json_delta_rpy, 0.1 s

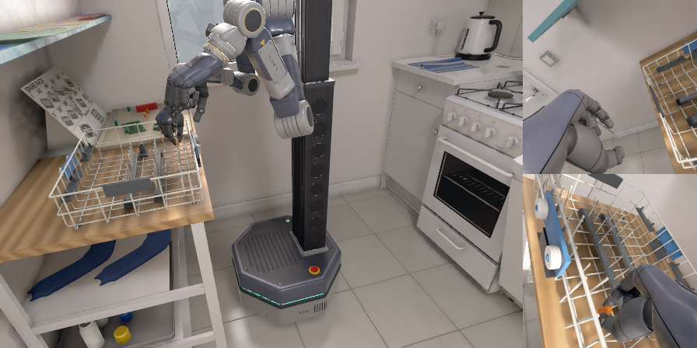R 396 29 887, 0 0 -100, 71 70 0, 1, tips 16 35 124, 16 57 126, 6 45 65, -10 42 58, -22 41 53. L 344 421 1097, 17 0 -98, -95 -26 -17, 17, tips 15 -24 124, 15 -69 125, 6 -43 75, -10 -41 66, -21 -40 59. Base. Camera 339 1112 1328, -19 -85 -50, -97 25 -6

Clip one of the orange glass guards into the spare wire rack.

{"right": {"grip": 0.00, "middle": {"middle_x": 0.0, "middle_y": 0.0, "middle_z": -1.0}}}
